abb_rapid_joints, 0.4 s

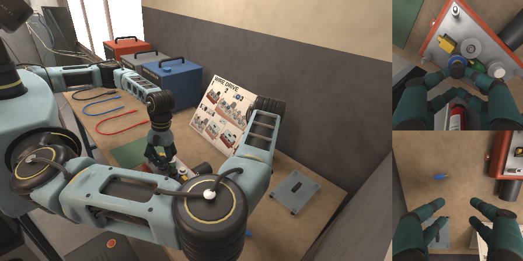R joints 107 64 -102 91 -83 92 114, 498 -364 1001, 0 1 -100, -3 100 1, 40, tips 19 -28 131, 19 28 131, -19 28 131, -19 -28 131. L joints 87 1 -88 91 -87 87 37, 350 -110 946, -11 -8 -99, 60 -80 0, 17, tips 19 16 130, 19 -17 130, -19 -6 126, -19 4 126. Torso joints 683. Base. Camera 92 -562 1456, 55 60 -58, 76 -65 6
T_ROB_R: MoveAbsJ [106.6,64.0,-102.3,90.5,-82.6,92.5,114.0], vmax, fine, tool0;
T_ROB_R: g_MoveTo 40.2;
T_ROB_R: Set_thumb [18.7,-28.2,131.0];
T_ROB_R: Set_index [18.6,28.2,131.3];
T_ROB_R: Set_middle [-18.6,28.2,131.0];
T_ROB_R: Set_ring [-18.6,-28.3,131.5];
T_ROB_L: MoveAbsJ [87.3,1.2,-88.5,91.4,-86.7,86.8,37.1], vmax, fine, tool0;
T_ROB_L: g_MoveTo 16.6;
T_ROB_L: Set_thumb [18.8,16.0,130.1];
T_ROB_L: Set_index [18.6,-16.8,130.3];
T_ROB_L: Set_middle [-18.6,-5.8,126.0];
T_ROB_L: Set_ring [-18.6,4.2,125.8];
Set_torso [682.5];
Set_base [0.0,0.0,0.0];

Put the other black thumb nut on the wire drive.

T_ROB_R: MoveAbsJ [106.5,64.0,-102.3,90.3,-82.6,92.5,113.9], vmax, fine, tool0;
T_ROB_R: Set_thumb [18.7,-28.3,131.3];
T_ROB_R: Set_index [18.6,28.6,131.2];
T_ROB_R: Set_middle [-18.6,28.3,131.2];
T_ROB_R: Set_ring [-18.6,-28.4,131.4];
T_ROB_L: MoveAbsJ [87.0,0.1,-88.4,89.5,-85.1,89.7,12.7], vmax, fine, tool0;
T_ROB_L: g_MoveTo 1.7;
T_ROB_L: Set_thumb [18.8,-7.4,119.4];
T_ROB_L: Set_index [18.6,21.7,104.7];
T_ROB_L: Set_middle [-18.6,16.4,110.3];
T_ROB_L: Set_ring [-18.6,-18.6,110.6];
Set_base [-0.1,0.0,0.0];
